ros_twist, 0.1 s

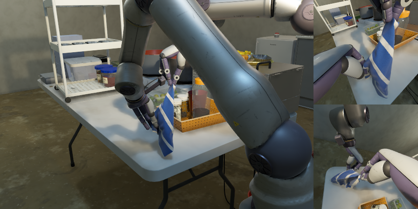R 509 278 259, 2 9 -100, 25 96 9, 0, tips 17 42 138, 23 55 138, 6 53 139, -12 53 134. L 494 345 116, 4 -41 -91, -100 -9 0, 0, tips 17 -43 138, 23 -57 139, 5 -55 139, -12 -53 134. Camera -368 519 481, 93 -20 -32, -22 -98 -3

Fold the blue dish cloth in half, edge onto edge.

right_twist: {linear: {x: 0.023, y: -0.043, z: -0.023}, angular: {x: -0.04, y: -0.02, z: 0.00}}
right_gripper: {position: 0.000}
right_thumb: {thumb_x: 0.000, thumb_y: 0.000, thumb_z: 0.000}
right_index: {index_x: 0.000, index_y: 0.000, index_z: 0.000}
right_middle: {middle_x: 0.000, middle_y: 0.000, middle_z: 0.000}
right_ring: {ring_x: 0.000, ring_y: 0.000, ring_z: 0.000}
left_twist: {linear: {x: -0.049, y: 0.069, z: 0.060}, angular: {x: 0.27, y: 0.23, z: 0.04}}
left_gripper: {position: 0.001}
left_thumb: {thumb_x: 0.000, thumb_y: 0.000, thumb_z: 0.000}
left_index: {index_x: 0.000, index_y: 0.000, index_z: 0.000}
left_middle: {middle_x: 0.000, middle_y: 0.000, middle_z: 0.000}
left_ring: {ring_x: 0.000, ring_y: 0.000, ring_z: 0.000}
